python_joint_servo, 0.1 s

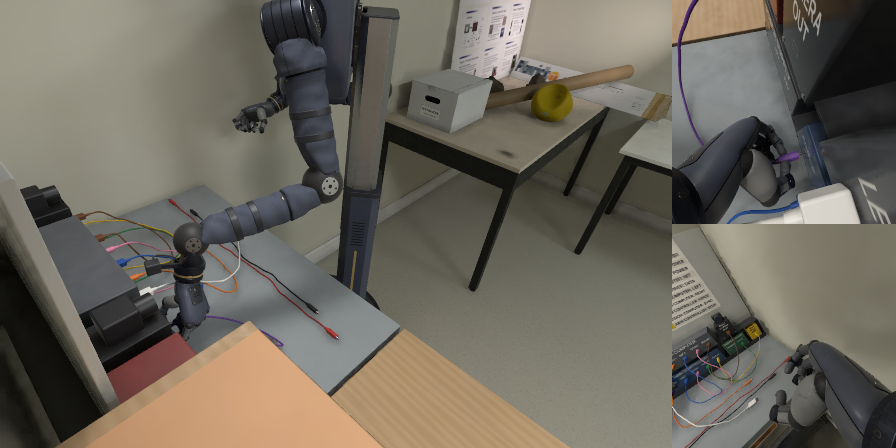R joints -42 4 11 125 73 -54 -9, 281 -122 223, 3 85 -53, 100 -4 0, 15, tips 17 25 106, 18 68 107, 6 44 74, -10 40 66, -21 39 59. L joints -19 12 33 90 4 -66 133, 291 560 50, 64 10 -76, 70 -48 52, 1, tips 17 -33 107, 19 -56 108, 7 -44 68, -10 -41 61, -21 -40 55. Torso joints 881. Base. Camera -91 1106 786, 4 -81 -59, -99 -9 6
right.servo_j([-0.728, 0.068, 0.192, 2.187, 1.274, -0.947, -0.151])
right.gripper.move(0.015)
right.move_thumb(0.017, 0.025, 0.106)
right.move_index(0.018, 0.068, 0.107)
right.move_middle(0.006, 0.044, 0.074)
right.move_ring(-0.010, 0.040, 0.066)
right.move_little(-0.021, 0.039, 0.059)
left.servo_j([-0.326, 0.217, 0.581, 1.575, 0.063, -1.148, 2.316])
left.gripper.move(0.001)
left.move_thumb(0.017, -0.033, 0.107)
left.move_index(0.019, -0.056, 0.108)
left.move_middle(0.007, -0.044, 0.068)
left.move_ring(-0.010, -0.041, 0.061)
left.move_little(-0.021, -0.040, 0.055)
torso.move(0.881)
base.move(0.000, 0.000, 0.000)

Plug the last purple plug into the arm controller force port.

right.move_thumb(0.018, 0.025, 0.107)
right.move_middle(0.006, 0.043, 0.073)
right.move_little(-0.022, 0.039, 0.059)
left.servo_j([-0.322, 0.221, 0.582, 1.573, 0.065, -1.150, 2.315])
left.gripper.move(0.000)
left.move_thumb(0.018, -0.035, 0.106)
left.move_index(0.019, -0.053, 0.106)
